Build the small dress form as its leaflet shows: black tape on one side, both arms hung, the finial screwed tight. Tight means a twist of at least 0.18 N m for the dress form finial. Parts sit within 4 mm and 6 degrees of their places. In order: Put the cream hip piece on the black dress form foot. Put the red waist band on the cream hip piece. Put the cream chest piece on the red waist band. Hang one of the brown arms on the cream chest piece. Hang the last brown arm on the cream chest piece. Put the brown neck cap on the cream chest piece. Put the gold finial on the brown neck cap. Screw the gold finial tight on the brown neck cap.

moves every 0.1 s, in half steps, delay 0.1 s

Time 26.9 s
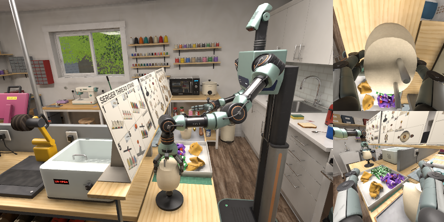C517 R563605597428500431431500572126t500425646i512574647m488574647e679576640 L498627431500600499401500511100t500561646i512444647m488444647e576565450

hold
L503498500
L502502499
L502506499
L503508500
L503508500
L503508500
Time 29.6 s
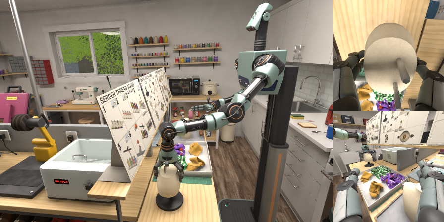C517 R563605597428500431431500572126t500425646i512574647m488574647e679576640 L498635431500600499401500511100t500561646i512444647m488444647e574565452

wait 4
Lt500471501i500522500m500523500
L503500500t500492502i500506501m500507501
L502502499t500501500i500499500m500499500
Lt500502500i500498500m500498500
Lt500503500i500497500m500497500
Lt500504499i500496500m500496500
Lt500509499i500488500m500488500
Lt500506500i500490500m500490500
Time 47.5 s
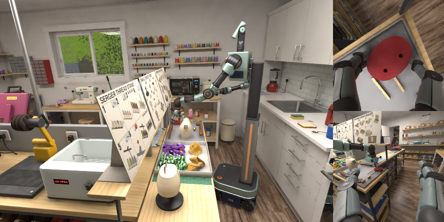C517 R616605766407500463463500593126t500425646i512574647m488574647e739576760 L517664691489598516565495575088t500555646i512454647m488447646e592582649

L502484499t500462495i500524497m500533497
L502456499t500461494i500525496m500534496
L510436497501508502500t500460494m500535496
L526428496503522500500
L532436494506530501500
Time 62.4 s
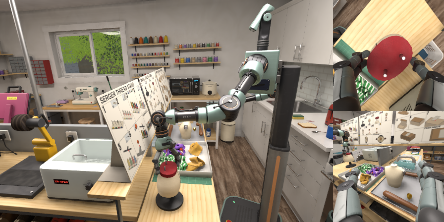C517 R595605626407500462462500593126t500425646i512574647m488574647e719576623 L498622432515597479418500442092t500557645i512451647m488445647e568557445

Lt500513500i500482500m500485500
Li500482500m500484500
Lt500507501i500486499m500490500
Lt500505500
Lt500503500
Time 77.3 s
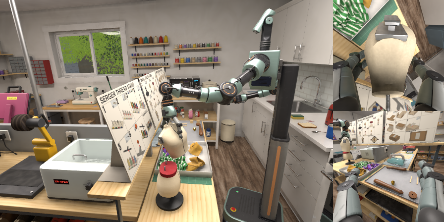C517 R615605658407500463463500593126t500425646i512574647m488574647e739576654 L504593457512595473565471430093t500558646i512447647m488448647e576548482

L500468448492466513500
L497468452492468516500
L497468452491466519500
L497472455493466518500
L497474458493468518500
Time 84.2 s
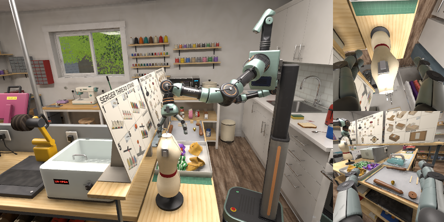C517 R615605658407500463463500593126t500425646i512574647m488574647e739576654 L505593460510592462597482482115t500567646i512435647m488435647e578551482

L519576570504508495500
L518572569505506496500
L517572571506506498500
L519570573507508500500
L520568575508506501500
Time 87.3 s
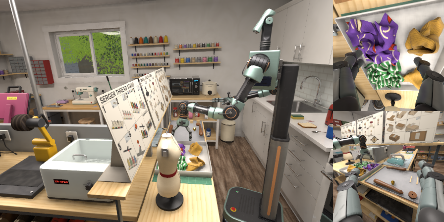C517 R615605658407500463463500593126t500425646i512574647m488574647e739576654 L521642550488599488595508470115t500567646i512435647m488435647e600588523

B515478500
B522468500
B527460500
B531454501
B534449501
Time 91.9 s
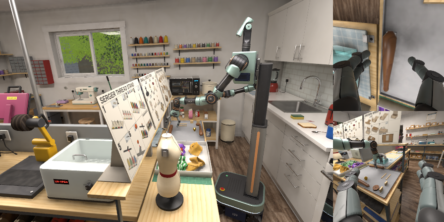C517 R609605720407500462462500593126t500425646i512574647m488574647e733576716 L505654647475597503596526493082t500553646i512454647m488453647e590583608

L494524499t500492500i500511500m500511500
L494524499t500491500i500505500m500505500
L497512500t500492500i500505500m500505500
Lt500490500
Lt500493499i500508499m500509499
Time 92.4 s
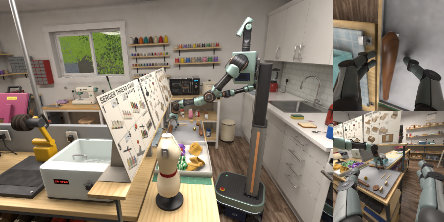C517 R609605720407500462462500593126t500425646i512574647m488574647e733576716 L503661647475597503596526493059t500541646i512466647m488465647e586580610

Lt500498500i500501500m500502500
Lt500493499i500504499m500505499
Lt500499500i500497500m500497500
hold
Lm500497500
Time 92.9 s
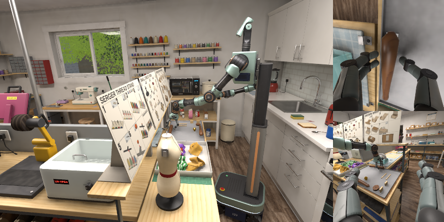C517 R609605720407500462462500593126t500425646i512574647m488574647e733576716 L504661647474597504596526493044t500532645i512470646m488471646e586580610

Lt500496500i500504500m500505500
Lt500488500i500512500m500512500
Lm500512500
Lt500488500i500512500m500511500
Lt500494499i500504499m500505499
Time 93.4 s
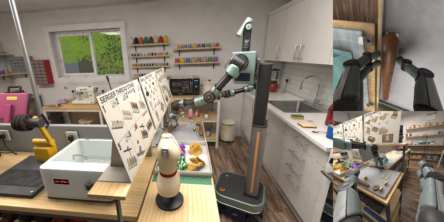C517 R609605720407500462462500593126t500425646i512574647m488574647e733576716 L504661647474597504596526493031t500525645i512476647m488477647e586580610

Lt500481493i500513495m500514495
Lt500470484i500523490m500523489
L500500497t500468482i500525489m500526488
Lt500466482i500527489m500528488
Lt500467483
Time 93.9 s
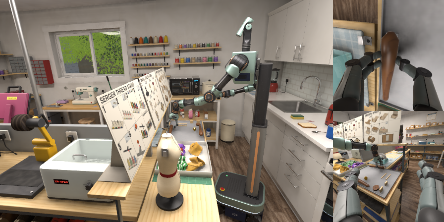C517 R609605720407500462462500593126t500425646i512574647m488574647e733576716 L504661647475597504596526493026t500522645i512478646m488479646e586580610

hold
hold
L505476496
L510454490497500500500
L528442474
L547442459498500497500
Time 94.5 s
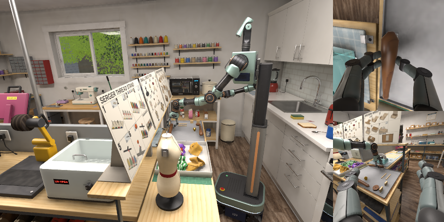C517 R609605720407500462462500593126t500425646i512574647m488574647e733576716 L504656646475597503596525493026t500522645i512478646m488479646e588582608

L554434456504502495500
L552424462514504495500
L548418475524504495500
L545416490531506495500
L541418502532508494500
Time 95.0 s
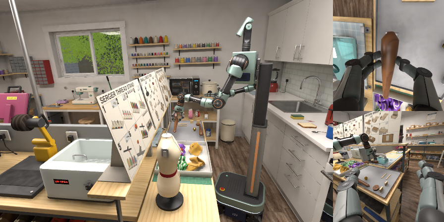C517 R609605720407500462462500593126t500425646i512574647m488574647e733576716 L518637637477597512597523493026t500522645i512478646m488479646e601591593

L538422512534510492500
L539424516535508490500
L543426518533506488500
L550430518531504485500
L559430516531504482500
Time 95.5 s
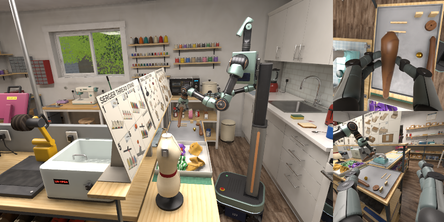C517 R609605720407500462462500593126t500425646i512574647m488574647e733576716 L529616641486590542598519493026t500522645i512478646m488479646e601590577

L565432514529504479500
L573436511526504474500
L577442508520504473500
L577452503514504475500
L566462502509504479500
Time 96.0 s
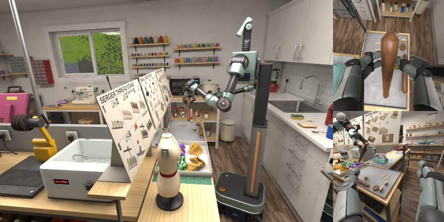C517 R609605720407500462462500593126t500425646i512574647m488574647e733576716 L547599645504578562600501492026t500522645i512478646m488479646e601586563

L549474499507504485500
L529486499504502492500
hold
hold
hold
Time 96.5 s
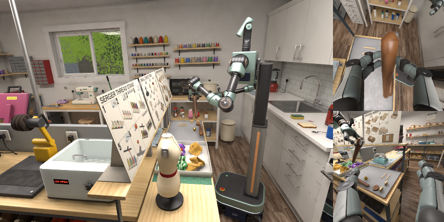C517 R609605720407500462462500593126t500425646i512574647m488574647e733576716 L558593645514574566599490490026t500522645i512478646m488479646e602585557

hold
hold
B500503501
B499508502
B497514503
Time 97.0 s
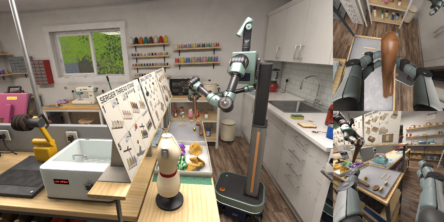C517 R609605720407500462462500593126t500425646i512574647m488574647e732576716 L558593645514574566599490490026t500522645i512478646m488479646e602585557

B496520505
L500498490 B495526507
B495532509
B494537510
B493542511
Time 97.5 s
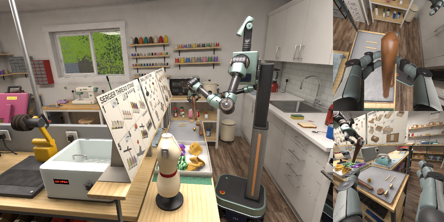C517 R603605707408500460460500592126t500425646i512574647m488574647e727576706 L554593631512574566599490492026t500522645i512478646m488479646e600584543

B491546512
B490550513
B490554514
B489559516
B488563517
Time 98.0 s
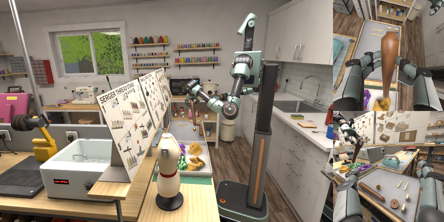C517 R592605678410500456456500590126t500425646i512574647m488574647e715576683 L547593600509574567599490497026t500522645i512478646m488479646e596585515

B488565517
B488568518
B487569518
B487569519
B487571519
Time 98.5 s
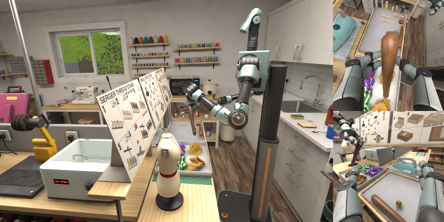C517 R578605637413500450450500587126t500425646i512574647m488574647e701576650 L538593555505574567599490504026t500522645i512478646m488479646e594585474

B487570519
B486571519
B487570519
B487569518
B487568518
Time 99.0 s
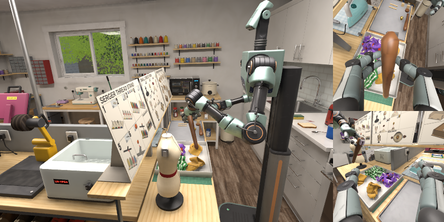C517 R567605592417500444444500583126t500425646i512574647m488574647e689576614 L533593508500574568599490511026t500522645i512478646m488479646e594585431

B488565517
B489563517
B489559516
B490556515
B491551513
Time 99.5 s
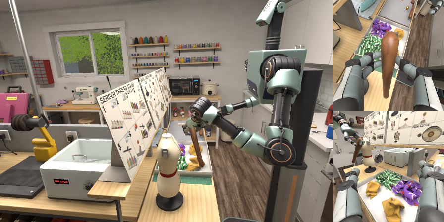C517 R559605550421500438438500579126t500425646i512574647m488574647e679576580 L531593464495574567598490518026t500522645i512478646m488479646e597585391

B491547512
B492543512
B494537510
B494532509
B495526507
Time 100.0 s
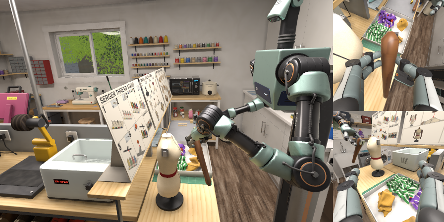C517 R556605520424500435435500576126t500425646i512574647m488574647e674576556 L532593433492574567597490522026t500522645i512478646m488479646e601585364

B496521505
B498515504
B499509503
hold
hold
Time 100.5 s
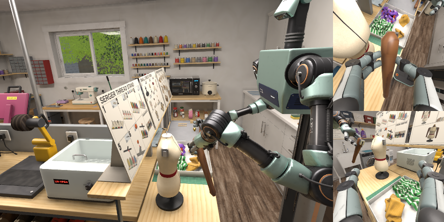C517 R555605508425500433433500575126t500425646i512574647m488574647e672576546 L532593420491574567597490524026t500522645i512478646m488479646e603585352

hold
hold
hold
hold
L496498491506506498500
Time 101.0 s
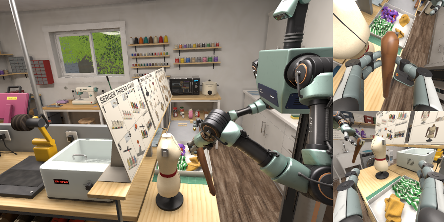C517 R554605508425500433433500575126t500425646i512574647m488574647e672576546 L532593421491574567597490524026t500522645i512478646m488479646e603585352

L487498482512512496500
L473496470519514496500
L461492457526514496500
L450488445532512499500
L444488440532508504500
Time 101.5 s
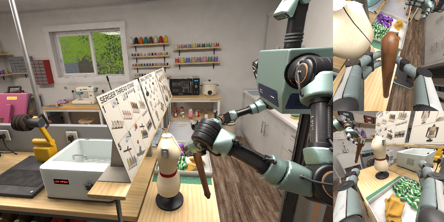C517 R554605508425500433433500575126t500425646i512574647m488574647e672576546 L527592415500564577598484513026t500522645i512478646m488479646e598579346

L439490440532504506500
L440490445531500509500
L443494452531498512500
L444496457531496515500
L448500466528494514500
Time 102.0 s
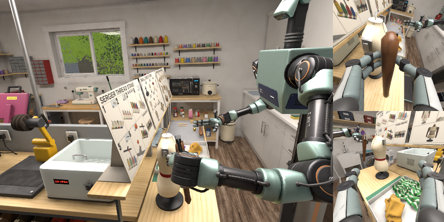C517 R554605508425500433433500575126t500425646i512574647m488574647e672576546 L510590399500537593599489505026t500522645i512478646m488479646e589574343

L450502475526490516500
L457510502522490514500
L468516528515490511500
L486514542508492507500
L501510542502496503500
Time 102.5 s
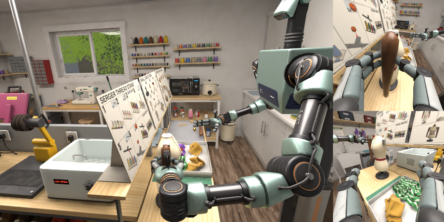C517 R554605508425500433433500575126t500425646i512574647m488574647e672576546 L496591396490515598599500511026t500522645i512478646m488479646e581575351

L505504524
L505500506
hold
hold
hold
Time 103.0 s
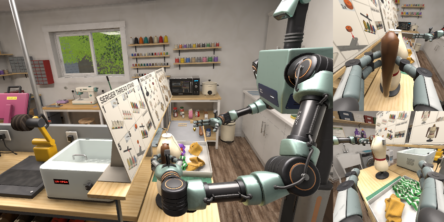C517 R555605508425500433433500575126t500425646i512574647m488574647e672576546 L496593402488514598599501512026t500522645i512478646m488479646e582577354

hold
hold
hold
hold
L501500502t500468484i500528488
L501500502497500500500
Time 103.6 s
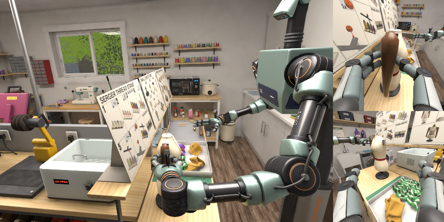C517 R554605508425500433433500575126t500425646i512574647m488574647e672576546 L496593402488514598599501512026t500522645i512478646m488479646e582577353

L501500504
L501502504496500498500
L501502504496500498500
L501502504497500500500
L501502504498498501500
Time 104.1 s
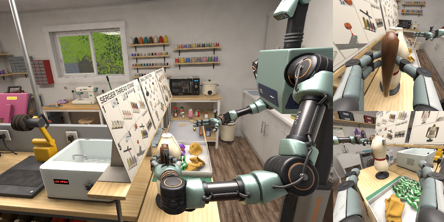C517 R554605508425500433433500575126t500425646i512574647m488574647e672576546 L495594403488517598599500512026t500522645i512479646m488479646e582577354

L504504505
L505506504
L504508502
L501508502
L501508502
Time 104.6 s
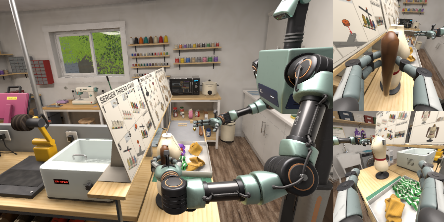C517 R554605508425500433433500575126t500425646i512574647m488574647e672576546 L495596404487517598599501513026t500522645i512479646m488479646e582578355

L503510500
L503498500m500525490
hold
hold
hold
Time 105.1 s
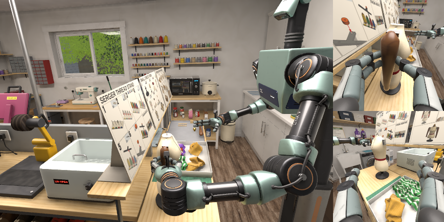C517 R555605508425500433433500575126t500425646i512574647m488574647e672576546 L495597404487517598599501513025t500522645i512479646m488480646e582578355

hold
hold
L503490500497500500500
L503482500
L503484498496500501500
L502490496493500500500
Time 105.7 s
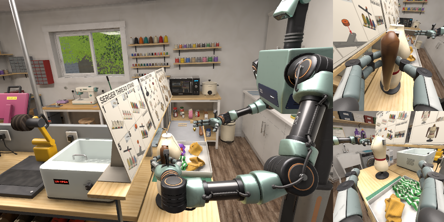C517 R554605508425500433433500575126t500425646i512574647m488574647e672576546 L495595404487519597599500513025t500522645i512479646m488480646e582578354

L501494494493500500500
L501494494493500500500
L501494494494498499500
L501496494493498498500
L502496493492500499500
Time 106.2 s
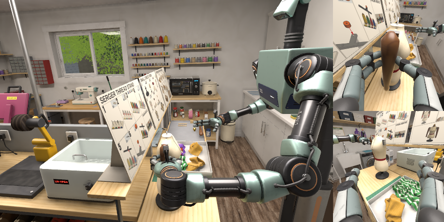C517 R554605508425500433433500575126t500425646i512574647m488574647e672576546 L495594403487525596599501514025t500522645i512479646m488480646e582577353

L501494494493500500500
L502494496493498500500
L502496496493498500500
hold
L502496499
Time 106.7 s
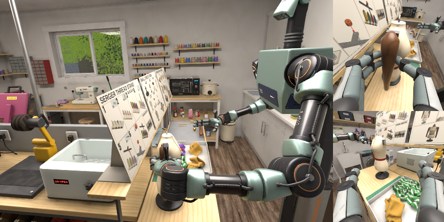C517 R554605508425500433433500575126t500425646i512574647m488574647e672576546 L495594401486532594599501515025t500522645i512479646m488480646e583576351

hold
hold
hold
L504498502
L505500506
L504502509
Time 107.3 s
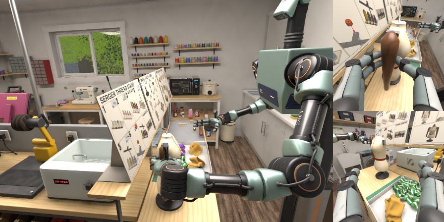C517 R554605508425500433433500575126t500425646i512574647m488574647e672576546 L495594401486532594599501515025t500522645i512479646m488480646e583576351

L503502510
L503504508502502499500
L503504508
L504504505
L504506502
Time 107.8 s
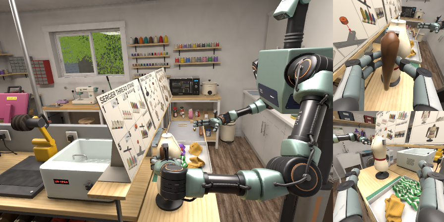C517 R554605508425500433433500575126t500425646i512574647m488574647e672576546 L495595404487531594599501514025t500522645i512479646m488480646e582577353

L503508500
L503510500
L503508500
L503508500
L503508500
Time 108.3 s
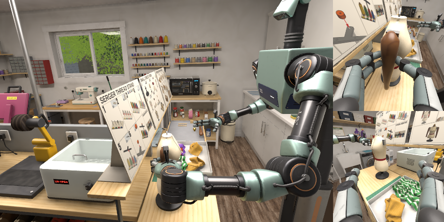C517 R554605508425500433433500575126t500425646i512574647m488574647e672576546 L495598404487531594599501514025t500522645i512479646m488480646e583577354

L502508499
L502508499
L503508500
L503508500
L503508500
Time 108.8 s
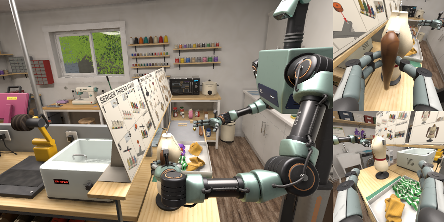C517 R554605508425500433433500575126t500425646i512574647m488574647e672576546 L495601403487531594599501514025t500522645i512479646m488480646e582578354

L503506500
hold
hold
hold
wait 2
R499516513508496497500t500508500i500492500m500492500 Lt500483494i500515495m500513496
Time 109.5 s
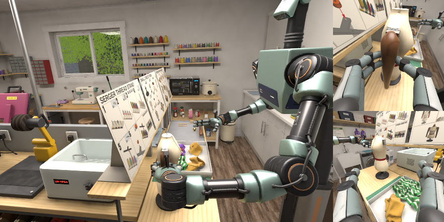C517 R554605508425500433433500575126t500425646i512574647m488574647e672576546 L495602403487531594599501514025t500521645i512479646m488481646e582578355

R498534528516490495500t500512500i500488500m500488500 L502498499t500499500i500501500m500501500
R499548546523484491500t500511500i500489500m500489500 Lt500501500i500499500m500499500
R498556558528482487500t500509499i500490499m500490499 L502496496t500502500i500497500m500497500
R497556571531482485500t500507500i500489500m500489500 L506490478t500503500i500497500m500496500
R499550577531484485500t500506500i500489500m500489500 L511484457t500508500i500492500m500490500
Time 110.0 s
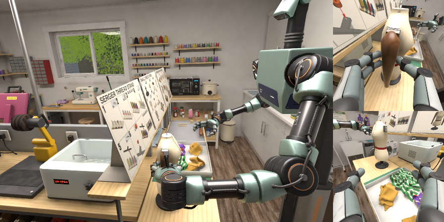C517 R554616517433516427426493567105t500438646i512560647m488560647e666575554 L495602403487531594599501514030t500524645i512476647m488479646e582578355

R502542580531484485500t500506500i500488500m500488500 L520486446504496502500t500516500i500485500m500483500
R503536582531486485500t500507500i500489500m500489500 L533494451508494501500t500523500i500478500m500477500
R505532585532486486500t500507500i500489500m500489500 L557512473517486503500t500526500i500474500m500473500
R506528590534486485500t500508500i500488500m500488500 L577530501524480505500t500520500i500479500m500479500
R508524593534488485500t500509500i500489500m500489500 L590538526525476507500
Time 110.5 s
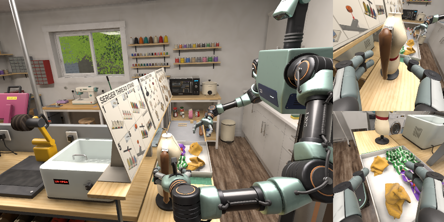C517 R554629540449545427415487552078t500448646i512543647m488543647e655570565 L502601392481525595598501520075t500547646i512455647m488455647e592576344

R510520592534488485500t500509500i500495500m500495500 L592536542520476507500
R511518593534488485500t500509500i500496500m500496500 L592528554516476505500m500498500
R512516591531488485500t500509500 L585516559514478505500
R514514591533488484500t500503499i500495499m500495499 L584502560512480506500
R517512591535490484500t500513497i500487497m500487497 L580490558512482506500
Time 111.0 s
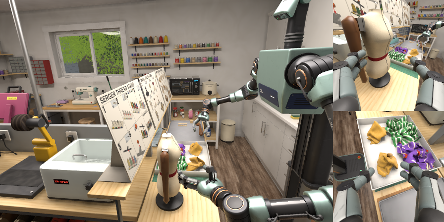C517 R557635565465572440408485537056t500461646i512534647m488534647e646565571 L526609404459507591591501541099t500558646i512442647m488442647e624578340

R521510586534490485500t500502500i500498500m500498500 L565484544508486504500
R521508584534490485500t500512498i500494499m500494499 L548484529506490501500
R521510584534490485500t500498501i500506501m500506501 L524490512
R521510584535490484500i500505501m500505501 L508496501
R521510579535492484500i500506501m500506501
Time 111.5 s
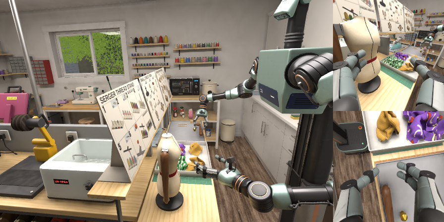C517 R562639591481591464403489523038t500471644i512526646m488526646e638563573 L540606415448501585585500552099t500559646i512442647m488442647e642577344

R522510578535492484500
R524508574534492485500
R521510569532494486500
R515520548523496491500
R509526526514496495500
